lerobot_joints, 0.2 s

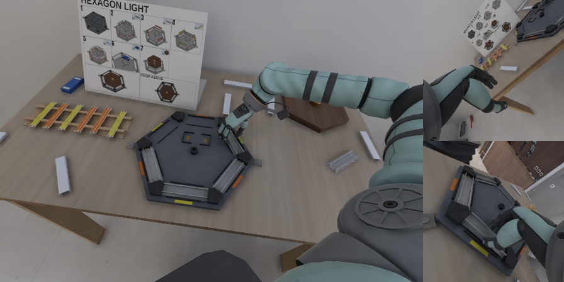R joints 46 83 -50 103 139 -68 -49, 429 -297 29, -2 2 -100, 9 100 2, 20, tips 12 23 105, 18 55 106, 4 56 105. L joints 14 60 24 139 115 -113 50, 371 300 171, 5 -2 -100, -87 50 -5, 41, tips 12 -12 104, 18 -66 106, 4 -66 105. Torso joints 229. Base. Head -28 45. Camera 137 -38 495, 52 -33 -79, -46 -88 7
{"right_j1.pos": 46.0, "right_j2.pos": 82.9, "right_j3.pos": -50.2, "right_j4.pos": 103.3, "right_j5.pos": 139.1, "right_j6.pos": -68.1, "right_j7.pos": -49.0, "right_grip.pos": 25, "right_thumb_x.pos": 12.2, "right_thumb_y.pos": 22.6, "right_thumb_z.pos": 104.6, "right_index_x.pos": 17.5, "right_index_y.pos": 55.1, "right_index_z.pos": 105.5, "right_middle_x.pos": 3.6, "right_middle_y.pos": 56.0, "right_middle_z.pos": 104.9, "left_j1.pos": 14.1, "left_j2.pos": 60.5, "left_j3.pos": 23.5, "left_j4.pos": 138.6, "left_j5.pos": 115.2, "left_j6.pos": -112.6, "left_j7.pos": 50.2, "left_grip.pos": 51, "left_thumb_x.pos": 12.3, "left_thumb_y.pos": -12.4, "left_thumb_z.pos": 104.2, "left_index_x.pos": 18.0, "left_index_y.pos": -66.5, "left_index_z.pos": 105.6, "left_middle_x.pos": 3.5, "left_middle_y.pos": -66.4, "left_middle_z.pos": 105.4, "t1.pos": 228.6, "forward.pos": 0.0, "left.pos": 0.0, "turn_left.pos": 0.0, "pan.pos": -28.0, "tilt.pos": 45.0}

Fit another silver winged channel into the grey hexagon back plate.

{"right_j1.pos": 45.8, "right_j2.pos": 82.9, "right_j3.pos": -50.2, "right_j4.pos": 103.3, "right_j5.pos": 138.9, "right_j6.pos": -67.9, "right_j7.pos": -49.2, "right_grip.pos": 7, "right_thumb_x.pos": 12.8, "right_thumb_y.pos": 29.4, "right_thumb_z.pos": 102.8, "right_index_x.pos": 18.0, "right_index_y.pos": 50.0, "right_index_z.pos": 104.3, "right_middle_x.pos": 3.6, "right_middle_y.pos": 53.9, "right_middle_z.pos": 104.3, "left_j1.pos": 14.1, "left_j2.pos": 60.5, "left_j3.pos": 23.5, "left_j4.pos": 138.6, "left_j5.pos": 115.2, "left_j6.pos": -112.6, "left_j7.pos": 50.2, "left_grip.pos": 52, "left_thumb_x.pos": 12.4, "left_thumb_y.pos": -12.1, "left_thumb_z.pos": 104.2, "left_index_x.pos": 17.9, "left_index_y.pos": -65.8, "left_index_z.pos": 105.6, "left_middle_x.pos": 3.5, "left_middle_y.pos": -67.0, "left_middle_z.pos": 105.4, "t1.pos": 228.6, "forward.pos": 0.0, "left.pos": -0.1, "turn_left.pos": 0.0, "pan.pos": -27.9, "tilt.pos": 45.0}
